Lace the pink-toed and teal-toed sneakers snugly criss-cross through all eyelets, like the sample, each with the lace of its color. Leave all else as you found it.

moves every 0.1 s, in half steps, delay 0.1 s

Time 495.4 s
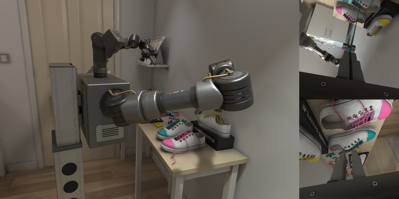C514 R565572483473581553411500455012e562522386 L511517569536559428589501545003e417499614

hold
hold
hold
hold
hold
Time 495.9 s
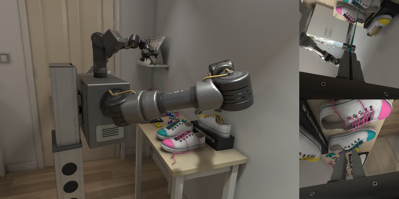C514 R565572483473581553411500455012e562522386 L511517569536559428589501545003e417499614

L499494503
L498490505
hold
L496496501
hold
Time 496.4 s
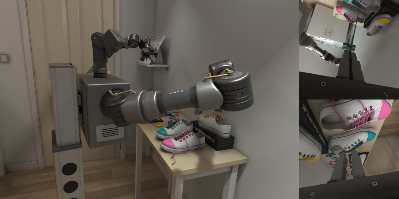C514 R565572483473581553411500455012e562522386 L511516570536559428589501545003e417499614

hold
hold
hold
hold
hold
